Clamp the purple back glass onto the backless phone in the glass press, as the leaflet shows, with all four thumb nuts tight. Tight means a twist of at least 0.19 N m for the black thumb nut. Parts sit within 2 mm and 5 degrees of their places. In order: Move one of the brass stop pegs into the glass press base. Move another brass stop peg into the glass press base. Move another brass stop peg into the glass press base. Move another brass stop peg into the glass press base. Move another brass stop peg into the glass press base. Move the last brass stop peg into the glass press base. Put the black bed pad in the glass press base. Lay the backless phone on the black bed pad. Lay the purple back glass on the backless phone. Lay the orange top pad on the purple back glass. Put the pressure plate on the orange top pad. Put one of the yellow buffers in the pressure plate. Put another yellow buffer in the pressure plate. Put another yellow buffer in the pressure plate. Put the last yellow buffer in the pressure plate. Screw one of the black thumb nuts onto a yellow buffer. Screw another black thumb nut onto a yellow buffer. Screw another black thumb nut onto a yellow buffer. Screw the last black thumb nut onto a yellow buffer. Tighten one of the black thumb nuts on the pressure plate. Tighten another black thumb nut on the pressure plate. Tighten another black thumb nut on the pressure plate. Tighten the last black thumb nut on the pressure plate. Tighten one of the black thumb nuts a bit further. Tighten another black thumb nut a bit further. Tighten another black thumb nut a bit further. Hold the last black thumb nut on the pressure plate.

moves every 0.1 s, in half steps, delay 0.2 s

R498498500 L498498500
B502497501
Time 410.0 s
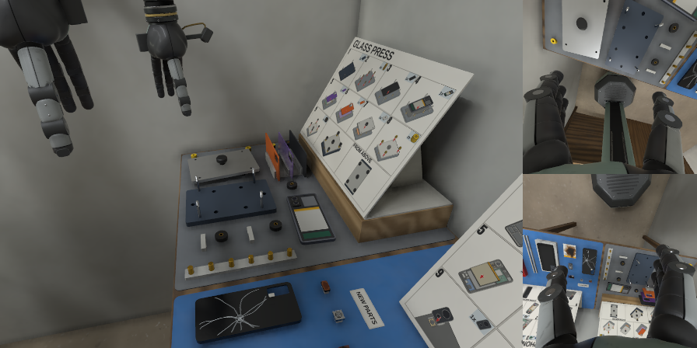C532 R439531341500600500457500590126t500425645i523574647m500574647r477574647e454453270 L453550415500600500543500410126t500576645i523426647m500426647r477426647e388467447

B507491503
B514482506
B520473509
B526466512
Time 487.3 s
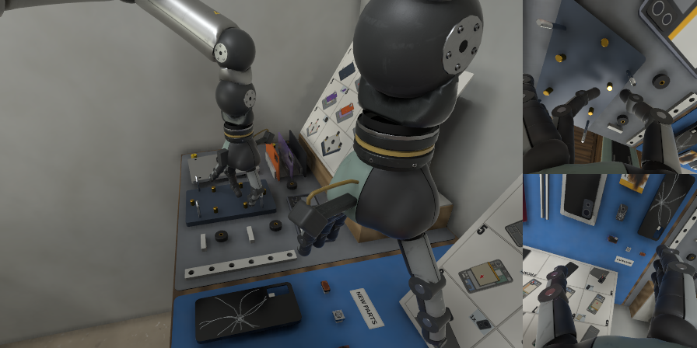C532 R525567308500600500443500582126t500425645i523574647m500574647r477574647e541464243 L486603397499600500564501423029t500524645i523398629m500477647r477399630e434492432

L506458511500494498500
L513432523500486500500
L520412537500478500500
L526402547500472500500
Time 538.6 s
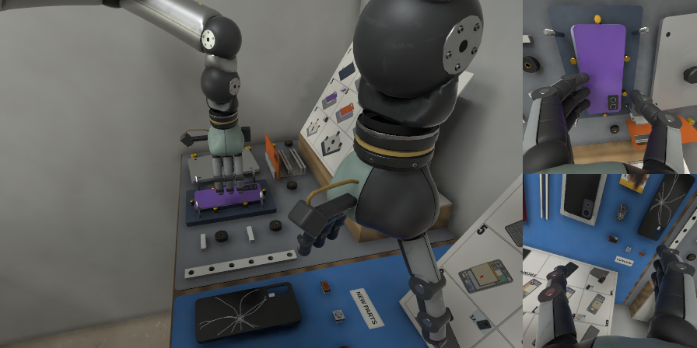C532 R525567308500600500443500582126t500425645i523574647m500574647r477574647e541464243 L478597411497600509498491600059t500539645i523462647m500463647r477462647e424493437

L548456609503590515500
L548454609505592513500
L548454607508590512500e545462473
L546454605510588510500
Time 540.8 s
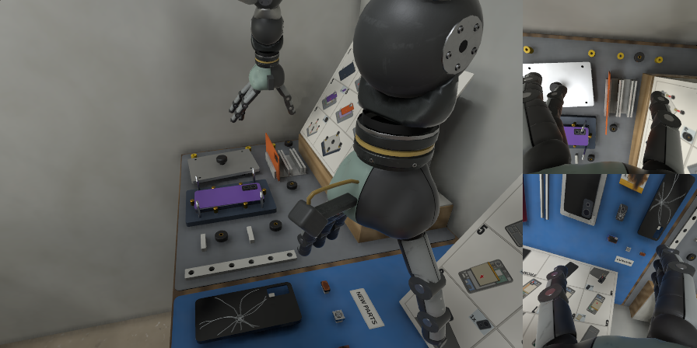C532 R525567308500600500443500582126t500425645i523574647m500574647r477574647e541464243 L501577461496597524598500517126t500574646i523404635m500427647r477404634e437477429

L499508496t500493500m500507500
L499510496t500490500m500510500
L499510496t500489500m500510500
L499510496t500490499m500510499
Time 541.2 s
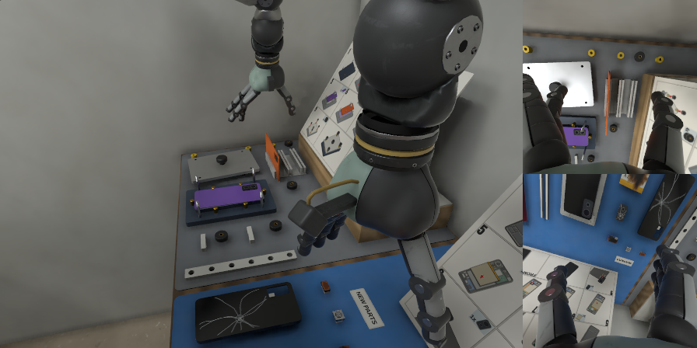C532 R525567308500600500443500582126t500425645i523574647m500574647r477574647e541464243 L501579460496597524598500517125t500572645i523397629m500430647r477398629e438477429

L498510498t500492499m500511499
L498510498t500494500m500511500
L498512498502498500500t500494500m500511500
L499512496t500494500m500511500
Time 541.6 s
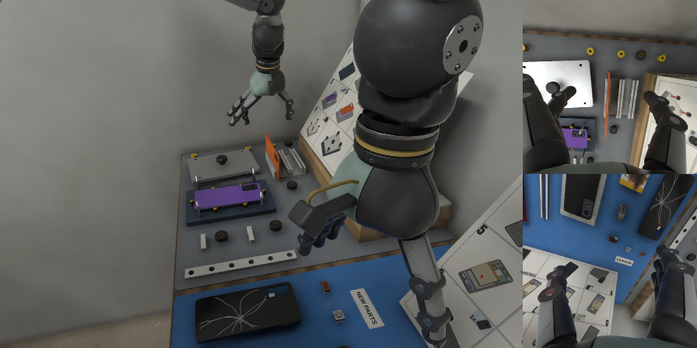C532 R525567308500600500443500582126t500425645i523574647m500574647r477574647e541464243 L501581460496597524598500517103t500562645i523397629m500441647r477398629e438479429

L501510496t500492500m500512500
L501508496t500491500m500512500
L498508498t500491500m500512500
L497508497t500491500m500512500
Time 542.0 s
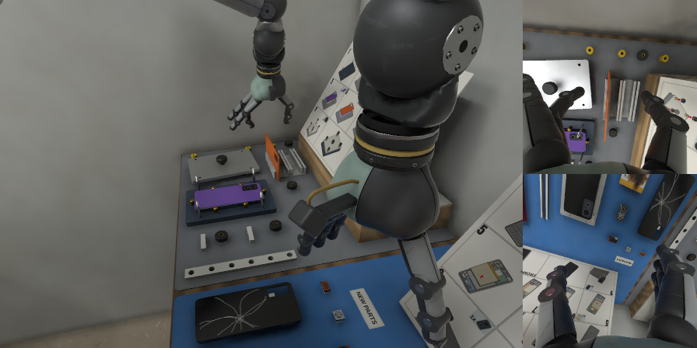C532 R526567308500600500443500582126t500425645i523574647m500574647r477574647e541464243 L501584459495597524598500518081t500555645i523397629m500456646r477398629e439481428

L498506498t500491500m500512500
L498504498t500491500m500512500
L498504498t500491500m500512500
Lt500491500m500512500
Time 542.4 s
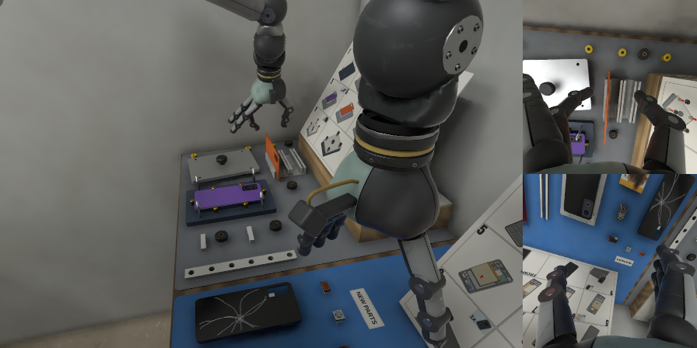C532 R525567308500600500443500582126t500425645i523574647m500574647r477574647e541464243 L501586459495597524598500518058t500545645i523397629m500469647r477398629e440482428

L496502499t500489500m500505500
L496502499t500488500m500505500
L496504499t500487500
L498504500t500487499
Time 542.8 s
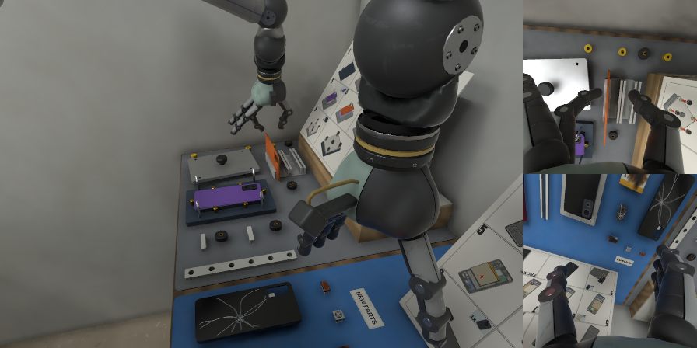C532 R526567308500600500443500582126t500425645i523574647m500574647r477574647e541464243 L501587459496597524598500518036t500536645i523397629m500482647r477398629e440482428

Lt500493499
L498502498i500502502m500506498r500501501
Lt500499500i500501500m500501500r500499500
Lt500496500m500499500
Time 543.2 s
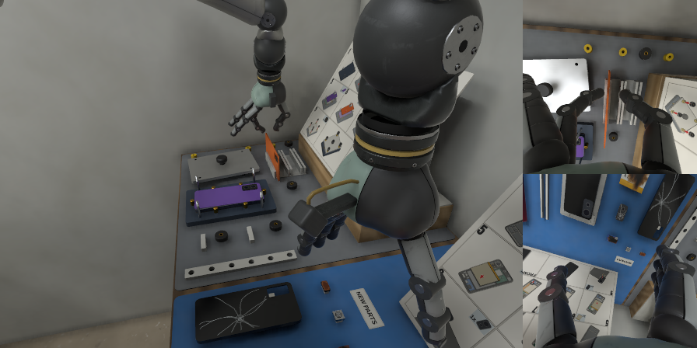C532 R525567308500600500443500582126t500425645i523574647m500574647r477574647e541464243 L501588459496597524598500518022t500524645i523397629m500484647r477398629e440483428

Lt500495500i500499499
Lt500499500m500501500r500501501
Lt500498499i500499499m500505498r500503503
L496498499t500498500i500497497m500499500r500501500
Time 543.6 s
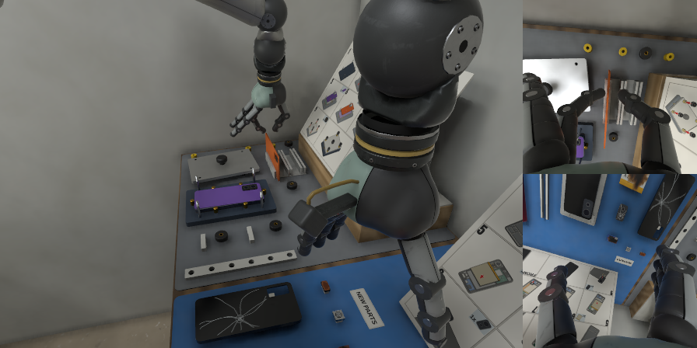C532 R525567308500600500443500582126t500425645i523574647m500574647r477574647e541464243 L501588459496597524598500518017t500520645i523401632m500485646r477397628e440483428

Li500497497
L496496499m500497501
Li500497497
Li500496496r500498498
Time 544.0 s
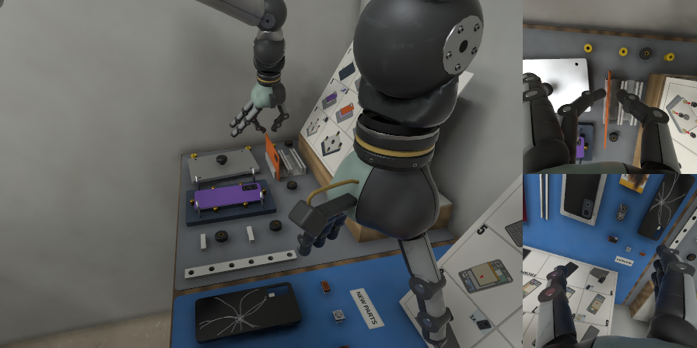C532 R525567308500600500443500582126t500425645i523574647m500574647r477574647e541464243 L501588459496597524598500518014t500518645i523401632m500486646r477400631e440483428

Li500497498
L498500500r500498498
L495510503i500496496
L494524507i500498498r500498498
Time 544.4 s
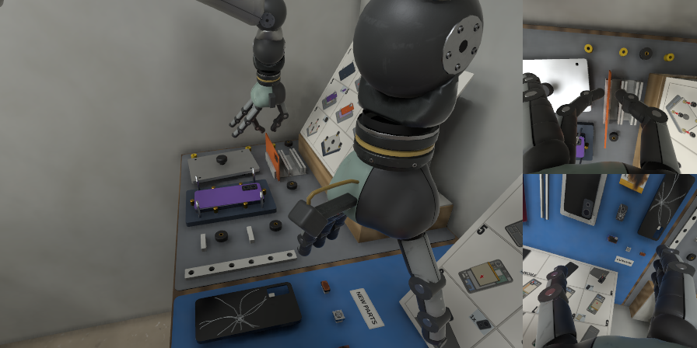C532 R525567308500600500443500582126t500425645i523574647m500574647r477574647e541464243 L501588459496597524598500518014t500517645i523400632m500485646r477403634e440483428

L494538509
L496544509e508544500
L494542509e504548499
L494538509e509540496
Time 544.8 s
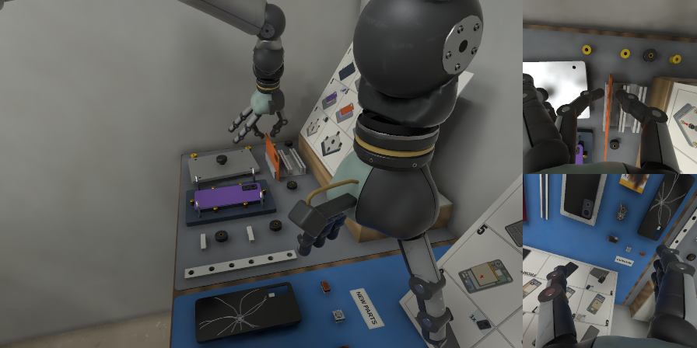C532 R525567308500600500443500582126t500425645i523574647m500574647r477574647e541464243 L500595461495597524598500518014t500517645i523397629m500485646r477405635e441486428

L496528507r500495496e510530494
L497518503
hold
L498500500r500496496
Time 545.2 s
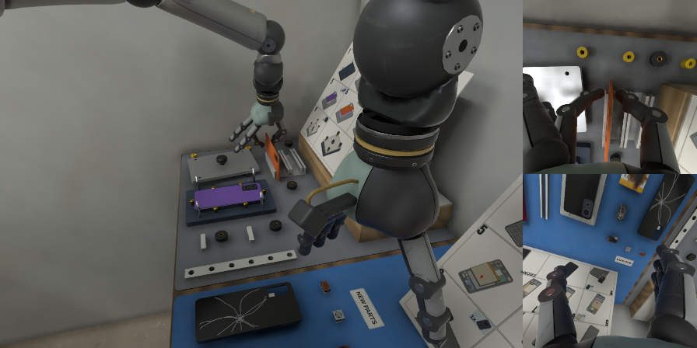C532 R525567308500600500443500582126t500425645i523574647m500574647r477574647e541463243 L500602463495597524598500518014t500517645i523397629m500485646r477404635e441494428

Lt500499500m500501500r500497497
Lt500496500m500504500r500497497
hold
Lt500496500m500504500
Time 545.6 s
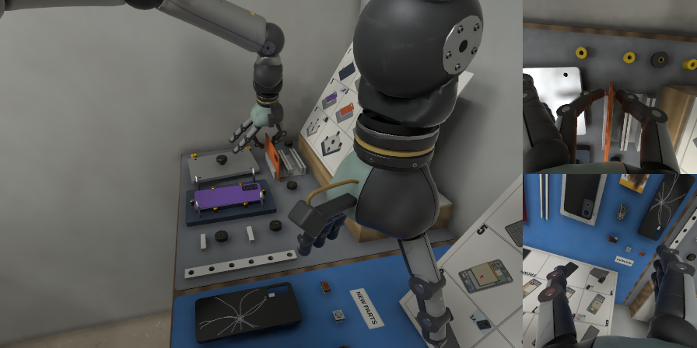C532 R525567308500600500443500582126t500425645i523574647m500574647r477574647e541464243 L500603463496597524598500518014t500517645i523397629m500485646r477401633e441495428

Lt500496500m500505500
Lt500496500
Lt500496500m500505500
Lt500496500m500505500
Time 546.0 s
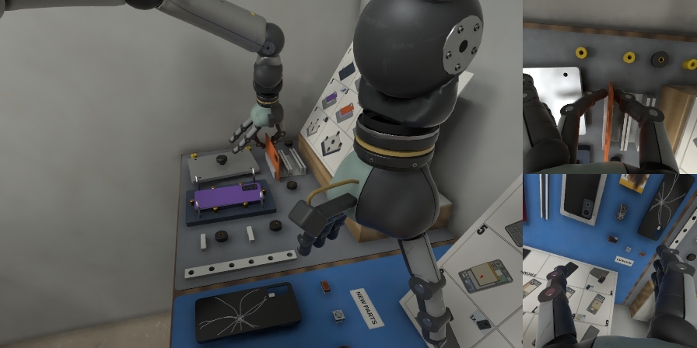C532 R525567308500600500443500582126t500425645i523574647m500574647r477574647e541464243 L500603463496597524598500518004t500512645i523397629m500490646r477401632e441495428

Lt500498500m500502500
Lt500498499i500502502m500505498r500498498
Li500506505r500501500
Lt500496498m500506497r500501501
Li500506505r500501501
L499494496i500506504
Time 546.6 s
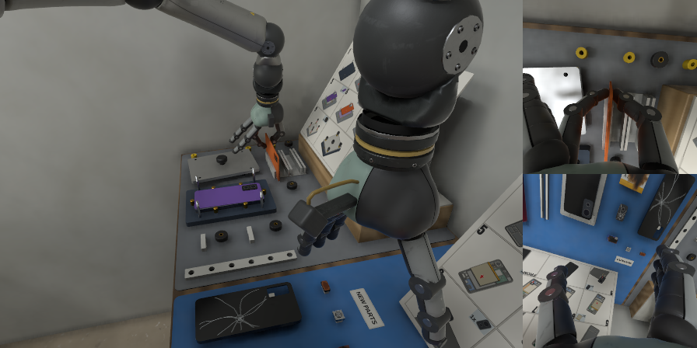C532 R525567308500600500443500582126t500425645i523574647m500574647r477574647e541464243 L500603463496597524598500518000t500510645i523399630m500493647r477402633e441495428

L499486494
L500476492
L501466488498500500500i500502502m500505498r500501501
L502456480
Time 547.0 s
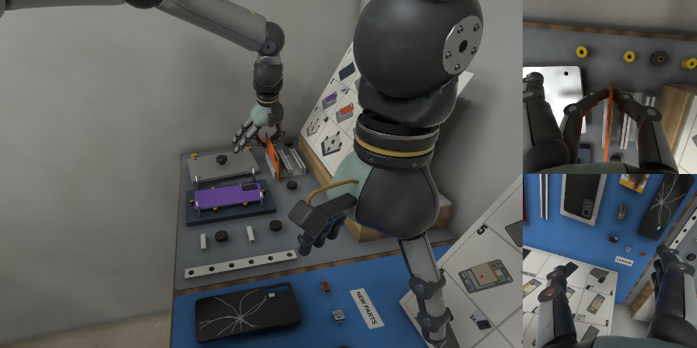C532 R525567308500600500443500582126t500425645i523574647m500574647r477574647e541464243 L500602463495597524598500518000t500510645i523407636m500493646r477403634e441495428

L504448472
L505444466
L506444462498500500500i500499499
L507446459
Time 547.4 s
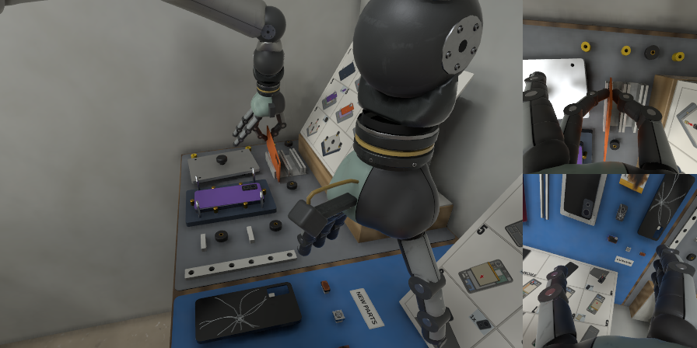C532 R525567308500600500443500582126t500425645i523574647m500574647r477574647e541464243 L501593459496597524598500518000t500510645i523408638m500493647r477404635e439489429

L508448455
L507454450498500500500i500501500
L506460446e510474490
L508464444498500502500e518464482
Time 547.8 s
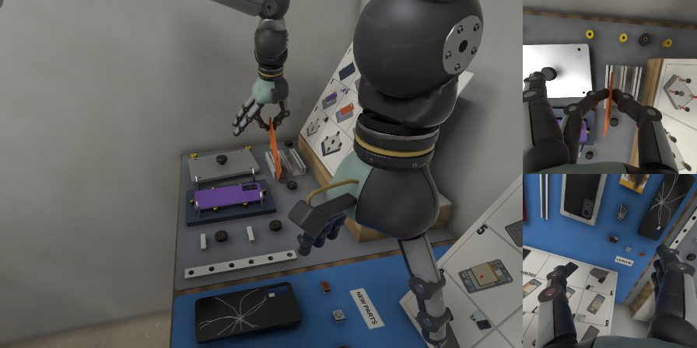C532 R525567308500600500443500582126t500425645i523574647m500574647r477574647e541464243 L503582450496597523598500518000t500510645i523408637m500493647r477404635e438482429

L507468450498500502500e521466480
L505458470e508478490
L498450491498500498500e494484501
L488462508500500490500
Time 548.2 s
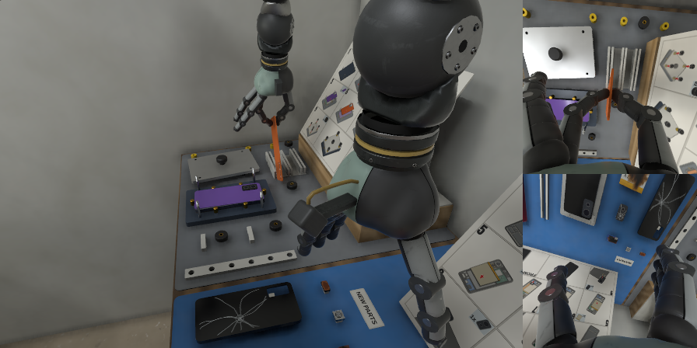C532 R525567308500600500443500582126t500425645i523574647m500574647r477574647e541464243 L504575440496597522598500518000t500510645i523409638m500493647r477404635e440475427

L480482518502500482500
L470492524504500474500
L467490528505500468500
L465490527505500466500
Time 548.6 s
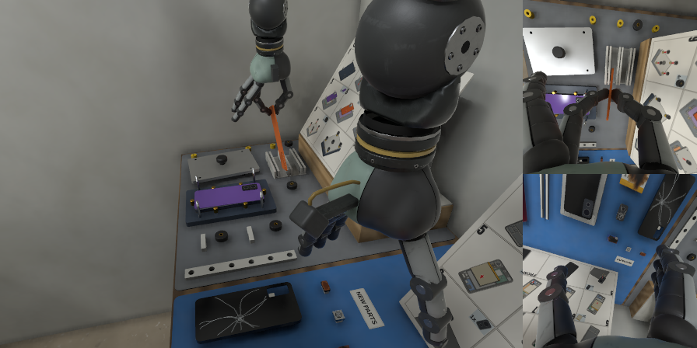C532 R526567308500600500443500582126t500425645i523574647m500574647r477574647e541464243 L504567438501598522598495518000t500510645i523409638m500493647r477404635e433472430

L463490527508500465500
L465494527508500465500
L467498528505500466500
L467500528505500466500
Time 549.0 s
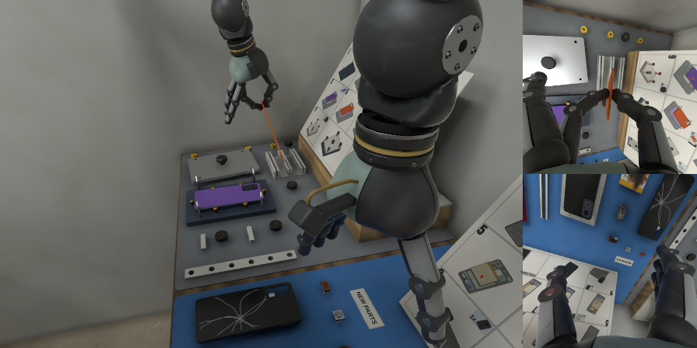C532 R525567308500600500443500582126t500425645i523574647m500574647r477574647e541464243 L497565446527593527593468517000t500510645i523409638m500493647r477404635e409474439

L467502528506500464500
L467506528506500464500
L468508526505500466500
L468510526507500467500
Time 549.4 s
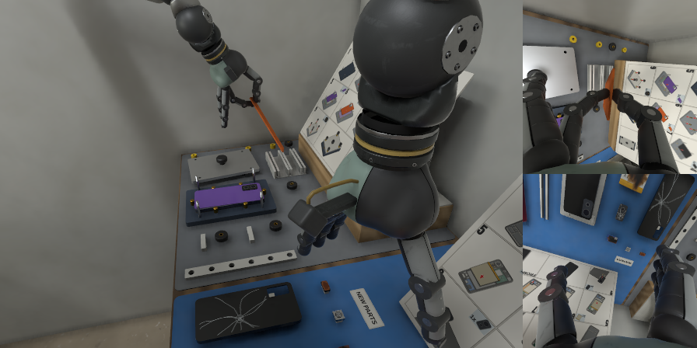C532 R525567308500600500443500582126t500425645i523574647m500574647r477574647e541464243 L491565452549581531582445515000t500510645i523409638m500493647r477404635e384483441

L470508524507502467500
L480504514505502479500
L493500503502500492500
hold
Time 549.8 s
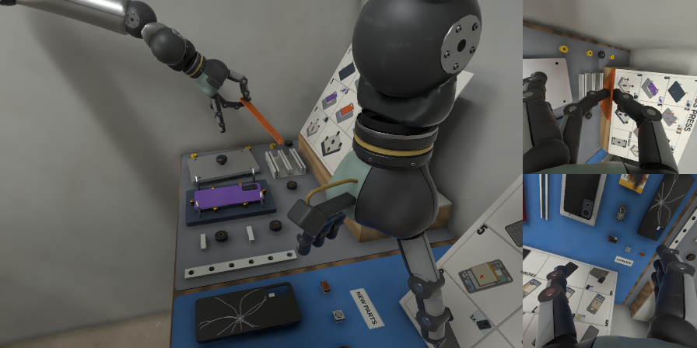C532 R525567308500600500443500582126t500425645i523574647m500574647r477574647e541464243 L485567458565568534568428513000t500510645i523409638m500493647r477404635e364492437

hold
hold
hold
hold
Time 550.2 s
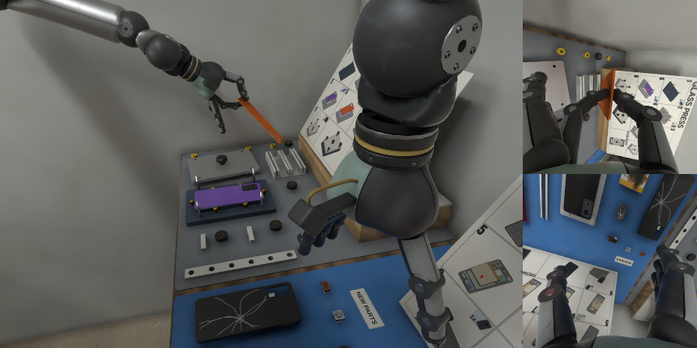C532 R526567308500600500443500582126t500425645i523574647m500574647r477574647e541464243 L484567459569563535563424512000t500510645i523409638m500493647r477404635e362493436

L499498496
hold
hold
hold
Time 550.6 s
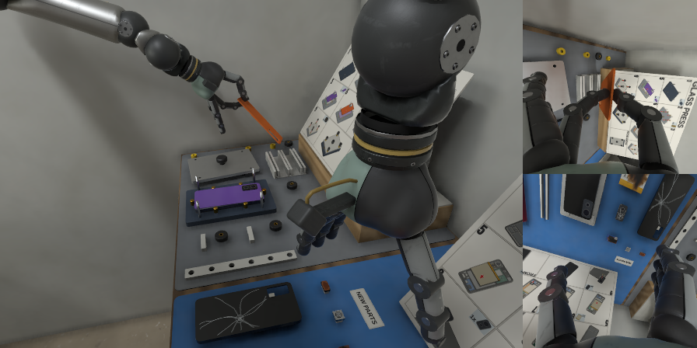C532 R525567308500600500443500582126t500425645i523574647m500574647r477574647e541464243 L483567459570563535563424512000t500510645i523409638m500493647r477404635e362493436

L501500506503496505500t500494498m500508497
L503502515506492510500t500489496i500501501m500515493
L507502524511486515500t500484492i500504503m500523487r500502502
L508504530512482519500t500483492i500506504m500525486r500504503
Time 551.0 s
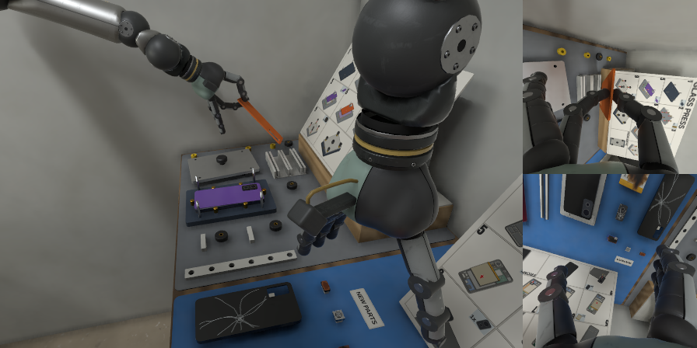C532 R525567308500600500443500582126t500425645i523574647m500574647r477574647e541464243 L484568460568564536564424512000t500510645i523409638m500493647r477404635e363492437

L509506533514480521500i500507504r500505504e582474520
L511506533516480522500i500507504r500504503
L511504533516480522500i500506503m500525486r500504502
L507506532514480521500i500506503
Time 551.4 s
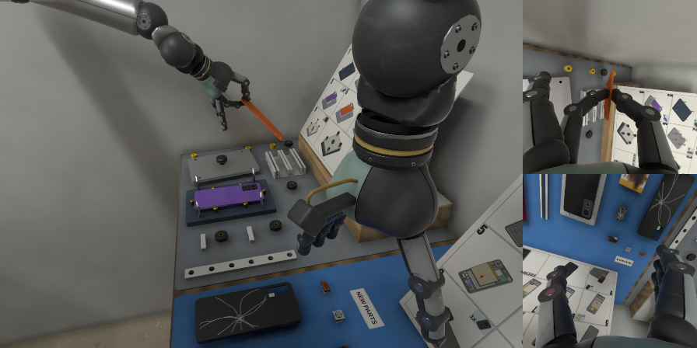C532 R525567308500600500443500582126t500425645i523574647m500574647r477574647e541464243 L485569466555568549572432514000t500508644i523414641m500493646r477407637e375489440

L506504528512484519500
L504502519510488512500r500505503
L500500508505492507500i500502501r500507504
hold
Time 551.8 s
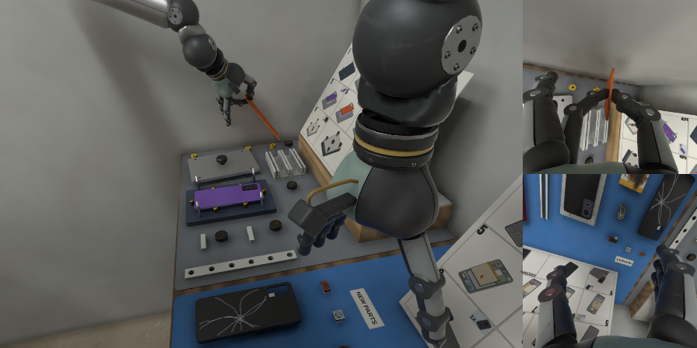C532 R525567308500600500443500582126t500425645i523574647m500574647r477574647e541464243 L487571474537569562580442517000t500508644i523421644m500493646r477412640e392486442

hold
Lr500503501
L498500498500500498500
L497508497502498492500r500503501
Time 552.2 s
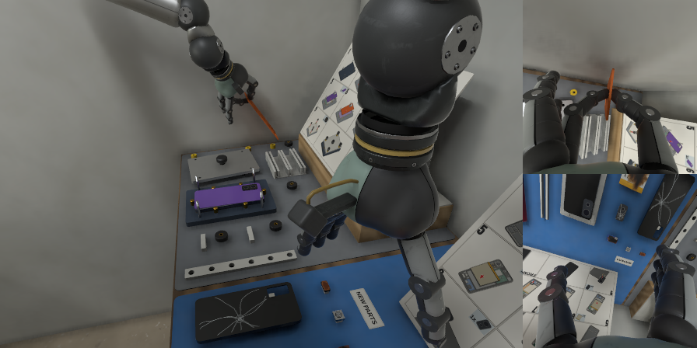C532 R525567308500600500443500582126t500425645i523574647m500574647r477574647e541464243 L487571475532569564581444519000t500508644i523422645m500493646r477418643e397485442

L493518496501496488500
L497530495500496490500
L503536497502496492500
L505534497
